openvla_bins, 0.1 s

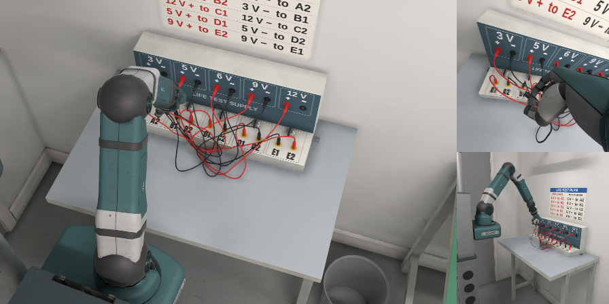R -184 -113 1673, -39 48 78, 62 -49 61, 0, tips 18 36 105, 19 55 108, 7 45 63. Base. Camera 1517, 0 -55 -83

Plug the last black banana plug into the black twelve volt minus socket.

144 129 127 125 132 141 0 128 128 128 128 128 128 128 128 128 128 128 128
